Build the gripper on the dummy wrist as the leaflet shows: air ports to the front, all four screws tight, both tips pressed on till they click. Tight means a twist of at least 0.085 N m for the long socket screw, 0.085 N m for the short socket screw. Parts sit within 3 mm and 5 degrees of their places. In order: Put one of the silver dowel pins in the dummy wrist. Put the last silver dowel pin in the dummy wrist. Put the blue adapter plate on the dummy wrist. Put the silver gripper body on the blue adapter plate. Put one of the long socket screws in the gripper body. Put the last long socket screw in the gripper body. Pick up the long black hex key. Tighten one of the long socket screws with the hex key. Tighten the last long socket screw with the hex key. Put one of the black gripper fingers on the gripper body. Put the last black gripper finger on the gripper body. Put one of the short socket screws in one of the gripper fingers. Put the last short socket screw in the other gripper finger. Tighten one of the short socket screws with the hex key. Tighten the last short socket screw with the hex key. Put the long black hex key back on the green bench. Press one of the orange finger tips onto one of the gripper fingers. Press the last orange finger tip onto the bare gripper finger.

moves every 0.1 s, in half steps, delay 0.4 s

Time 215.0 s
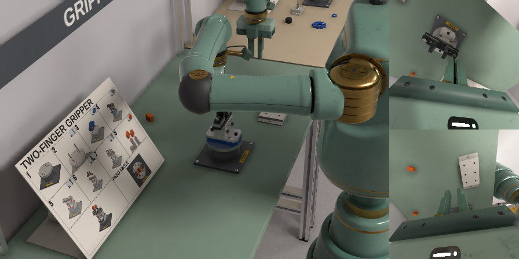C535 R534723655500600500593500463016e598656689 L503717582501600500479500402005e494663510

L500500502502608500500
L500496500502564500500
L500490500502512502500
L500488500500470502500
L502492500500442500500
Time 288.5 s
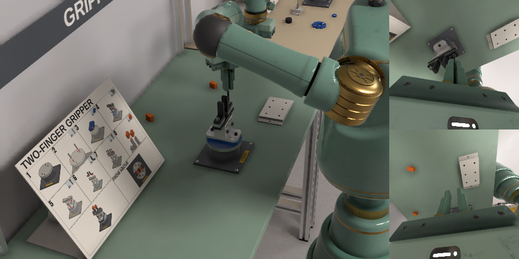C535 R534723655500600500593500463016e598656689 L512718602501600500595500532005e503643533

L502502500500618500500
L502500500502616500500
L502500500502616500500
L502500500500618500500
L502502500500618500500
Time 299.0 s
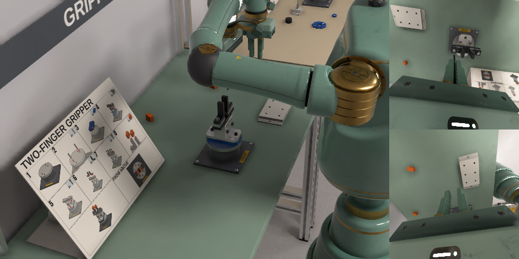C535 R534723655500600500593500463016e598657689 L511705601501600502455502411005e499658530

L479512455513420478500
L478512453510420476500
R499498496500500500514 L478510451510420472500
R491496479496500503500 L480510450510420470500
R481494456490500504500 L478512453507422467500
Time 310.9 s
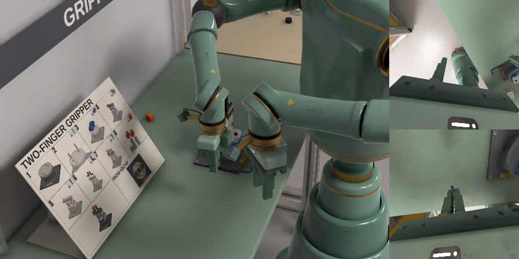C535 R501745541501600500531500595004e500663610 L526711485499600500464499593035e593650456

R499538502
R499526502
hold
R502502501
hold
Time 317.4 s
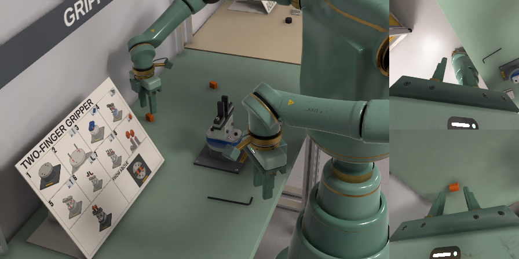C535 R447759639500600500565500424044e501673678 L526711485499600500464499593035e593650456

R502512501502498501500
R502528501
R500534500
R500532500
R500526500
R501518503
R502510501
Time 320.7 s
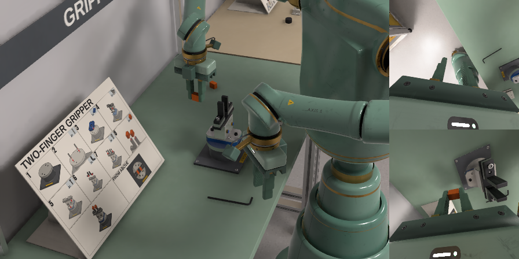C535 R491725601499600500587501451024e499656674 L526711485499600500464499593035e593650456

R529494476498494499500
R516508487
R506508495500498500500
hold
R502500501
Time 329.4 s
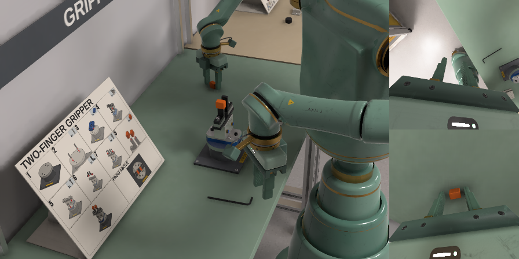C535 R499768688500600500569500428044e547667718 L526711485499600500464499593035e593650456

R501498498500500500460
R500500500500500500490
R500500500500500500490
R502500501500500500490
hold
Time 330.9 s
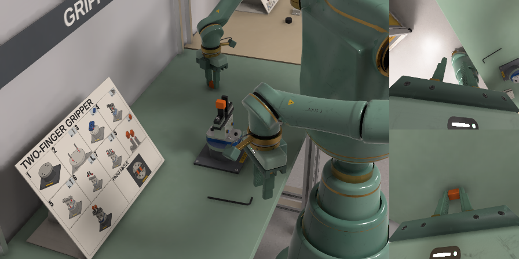C535 R499768688500600500570500428024e546667718 L526711485499600500464499593035e593650456

R512444401500488500500
R511446396501486498500
R512446394499486497500
R512446394498486499500
R512446394498486499500
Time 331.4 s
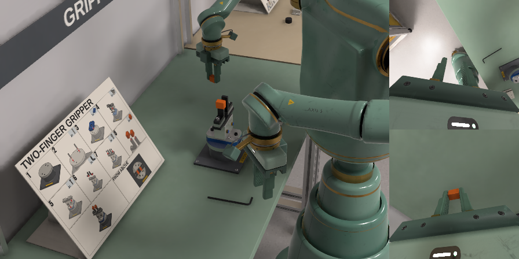C535 R500755676499600500573501432024e548665718 L526711485499600500464499593035e593650456

R512446394498486499500
R512446394498488499500e412484440
R511446396500488500500
R512444397500486500500
R512446397498486499500
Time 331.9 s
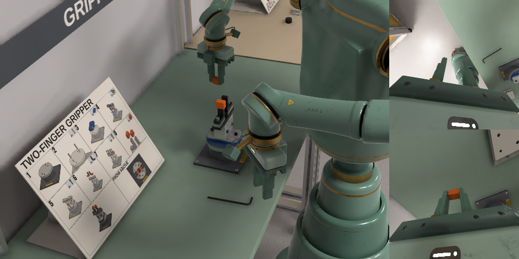C535 R503740647500600501582501442024e532666711 L526711485499600500464499593035e593650456

R511446399498488499500
R511452406498488499500
R509460416498488499500
R508472431500490500500
R507482444500494500500
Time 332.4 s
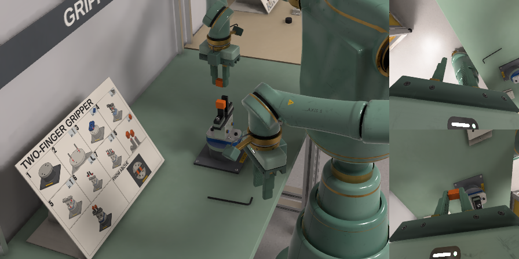C535 R506725619500600501588501453024e508661691 L526711485499600500464499593035e593650456

R505498465497496501500
R502510482
R502508494
R501502498500500500500
R500500500
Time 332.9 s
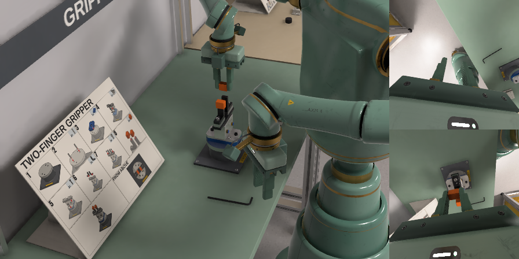C535 R509715597500600501592500462024e497656669 L526711485499600500464499593035e593650456

hold
hold
R502500501
R502504501500498500500
R503508499
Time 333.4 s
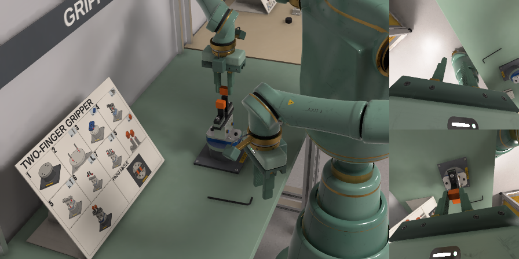C535 R509717595500600500593500462024e496657666 L526711485499600500464499593035e593650456

R501508498
R500506500
R502506501
R502504501
R502504501
R500506500
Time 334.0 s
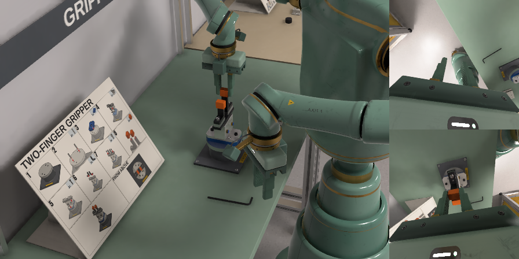C535 R509718595500600500593500463024e496657666 L526711485499600500464499593035e593650456

R500508500
R502508501
R502510501
R502512501
R502512501
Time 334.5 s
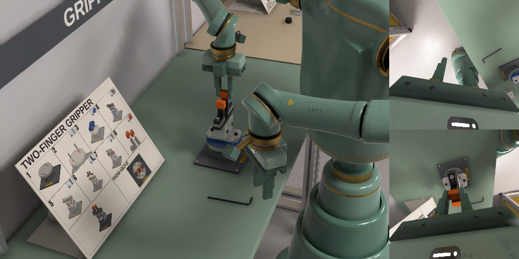C535 R509720595500600500593500463024e496658666 L526711485499600500464499593035e593650456

R502510501
R502512501
R502514501
R502516501
R502514501
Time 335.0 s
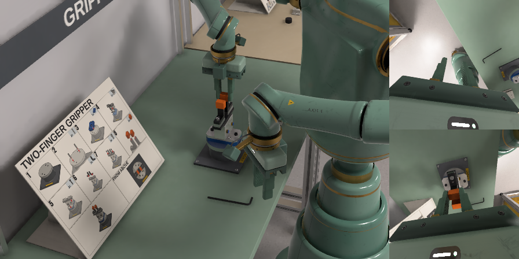C535 R509722595500600500593500463024e496659666 L526711485499600500464499593035e593650456

R502510501
R502506501
R502502501
R502498501
hold
hold
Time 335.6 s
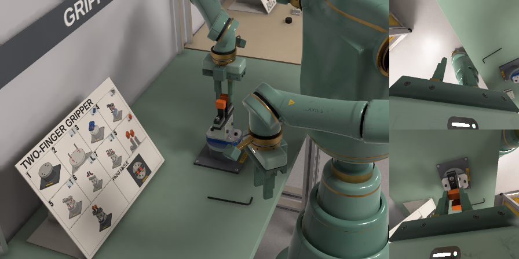C535 R509723595500600500593500463024e496660666 L526711485499600500464499593035e593650456

R502496501
R502494501
hold
hold
R502498501
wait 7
R502500501500500500514
R502500501500500500512
hold
R500498500
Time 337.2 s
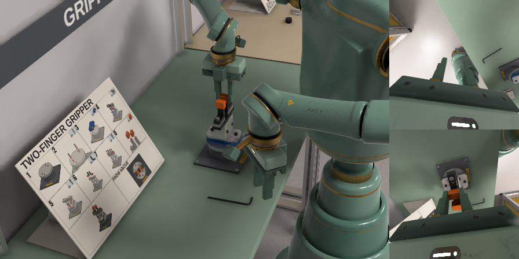C535 R509723595500600500593500463024e496660666 L526711485499600500464499593035e593650456

R500494500
R500476500
R499460504
R493452517
R485456536
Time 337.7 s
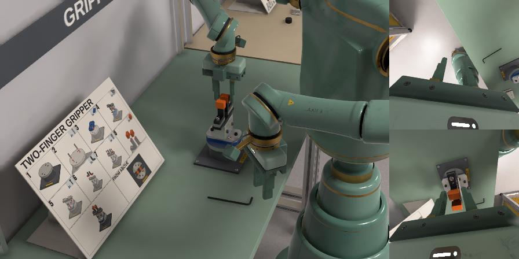C535 R509723595500600500593500463036e496660666 L526711485499600500464499593035e593650456

R470478565
R461498589
R458508597
R459510593
R464510582
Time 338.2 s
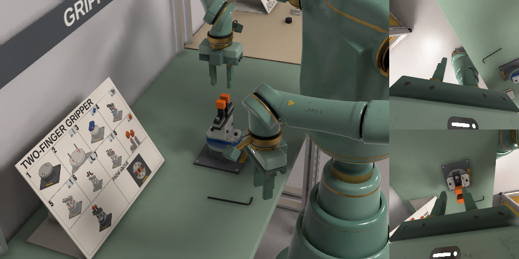C535 R506713600500600500593500463036e498655671 L526711485499600500464499593035e593650456

R469508571
R472508559
R479506549
R486504534
R491502520500500500500
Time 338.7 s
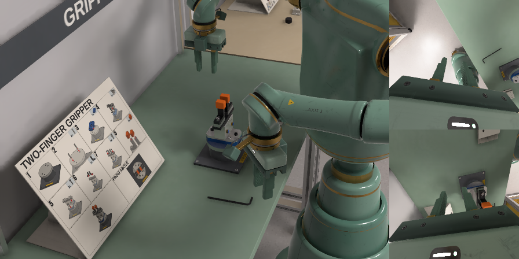C535 R496715624500600500593500463036e511657694 L526711485499600500464499593035e593650456

R496500509
hold
hold
R500500500
hold
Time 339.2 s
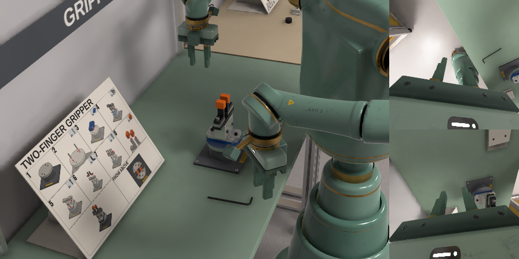C535 R491716634500600500593500463036e519659702 L526711485499600500464499593035e593650456

hold
hold
hold
hold
hold
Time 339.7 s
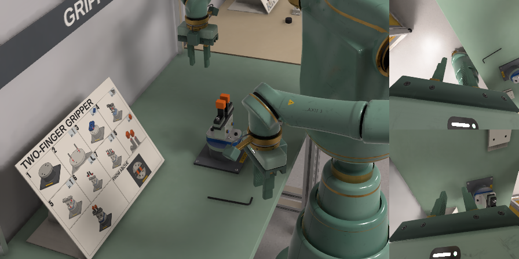C535 R491716634500600500593500463036e519659702 L526711485499600500464499593035e593650456

hold
hold
hold
hold
hold
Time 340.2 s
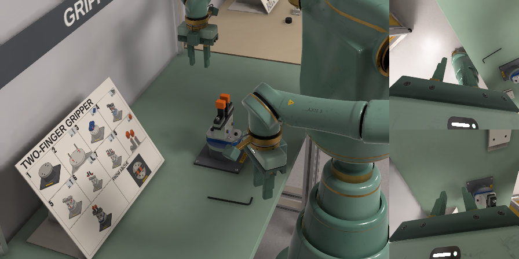C535 R491716634500600500593500463036e519659702 L526711485499600500464499593035e593650456

done
